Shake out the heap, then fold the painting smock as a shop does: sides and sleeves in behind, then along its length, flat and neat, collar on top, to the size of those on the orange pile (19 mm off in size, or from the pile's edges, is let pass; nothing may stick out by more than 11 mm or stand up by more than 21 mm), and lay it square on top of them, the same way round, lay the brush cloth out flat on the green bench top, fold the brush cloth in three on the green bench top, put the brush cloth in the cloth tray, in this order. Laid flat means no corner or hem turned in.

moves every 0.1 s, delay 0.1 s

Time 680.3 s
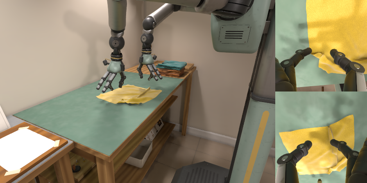C521 R512575508496600499579502439042t500469645i523602630m500529647r477601630e562466551 L470576466492600505565502576042t500530645i523398629m500471646r477397629e487468398

R490495507503484501500 L491498506
R491496507503483500500 L492498506501500501500
R490498507503483500500 L492498505
R490500507502484500500 L492499505
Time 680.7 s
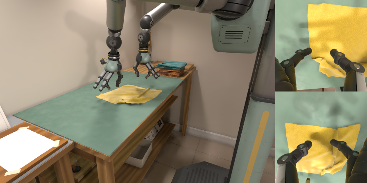C521 R507574511496600502592505461042t500469645i523602630m500529647r477601630e561463548 L465575468491599505565502576042t500530645i523398629m500471646r477397629e487468401

R491501507501484500500 L492500506
R491502508501484500500 L492501506
R491502507501484500500 L492501506501500501500
R492502506501484500500 L492500506
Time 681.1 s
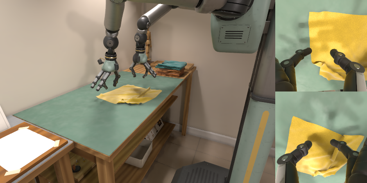C521 R502575514495600503599505485042t500469645i523602630m500529647r477601630e559462545 L461576471491599505565502576042t500530645i523398629m500471646r477397629e487469404

R492501506501484500500 L492500505
R491501507501484499500e496506495 L492500505
R491502508501484499500 L491500505
R491502507501483500500 L492500506501500500500
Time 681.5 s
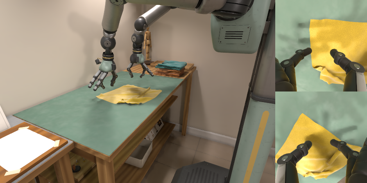C521 R497576518496600503599504510042t500469645i523602630m500529647r477601630e558462543 L457577473490599506565502576042t500530645i523398629m500471646r477397629e488470407

R490501506501484500500e496506495 L492500506
R491501506501484500500e496510497 L491500506501500501500
R491502507501483500500 L491500506
R491501508501484500500e495508495 L492500505
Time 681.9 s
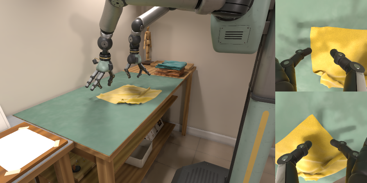C521 R493577521495600504594503535042t500469645i523602630m500529647r477601630e556465542 L452577476490599508565501576042t500530645i523398629m500471646r477397629e488472410

R492501507501484500500e496512497 L492501505
R492502507501484500500e496512496 L492501505501500501500
R491502506502484500500e495511493 L493501505
R491501506502484500500 L491499505
